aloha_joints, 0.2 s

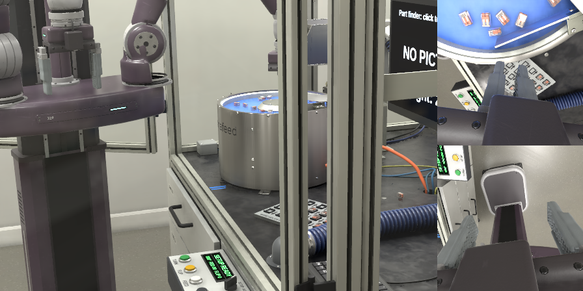R joints -19 0 7 119 0 55 19, 337 -93 402, 0 0 -100, 0 -100 0, 94. L joints 70 18 24 101 1 37 65, 188 541 270, 1 0 -100, 70 72 1, 17. Torso joints 778. Base. Camera 1789 -535 673, -85 46 -27, 48 88 -4
[1.228, 0.314, 0.411, 1.761, 0.018, 0.653, 1.130, 0.18, -0.330, -0.004, 0.114, 2.076, 0.001, 0.956, 0.329, 1.00, 0.778, 0.000, 0.000, 0.000]

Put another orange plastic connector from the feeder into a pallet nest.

[1.367, 0.316, 0.404, 1.751, 0.004, 0.671, 1.111, 0.18, -0.331, -0.004, 0.115, 2.076, 0.000, 0.956, 0.331, 1.00, 0.778, 0.000, 0.000, 0.000]
